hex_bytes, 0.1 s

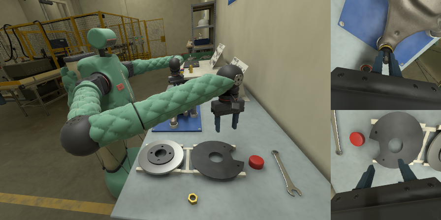R 204 370 511, 1 100 -1, -99 0 -13, 60. L 42 413 1117, 0 100 0, -97 0 -25, 15. Base. Camera 535, -6 45 89, 99 12 0

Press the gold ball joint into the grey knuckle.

80080080080080080075280D7FC818800800800FF6800800800
